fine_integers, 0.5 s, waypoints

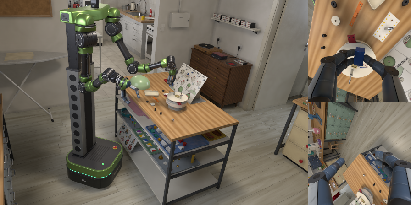R 505 -361 325, 62 -12 -78, -78 -1 -62, 72, tips 0 -45 145, 12 44 147, -12 44 147. L 626 305 206, -2 -3 -100, 33 94 -4, 15, tips 0 15 143, 12 -17 146, -12 -17 146. Base. Camera 1010 -1755 1093, -22 86 -47, 95 29 9
50488,-36139,32498,-18370,19042,-7677,7216,0,-4502,14508,1152,4409,14658,-1151,4439,14678,62555,30545,20557,-5221,-30871,568,1529,0,1535,14316,1151,-1711,14558,-1152,-1699,14560,0,0,0

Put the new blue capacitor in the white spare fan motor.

50498,-36168,32485,-18368,19037,-7676,7271,0,-4502,14522,1152,4421,14655,-1151,4475,14678,70679,26238,16130,-9606,-29795,472,71,0,-1217,12750,1152,871,13353,-1151,884,13353,-9,-7,-3
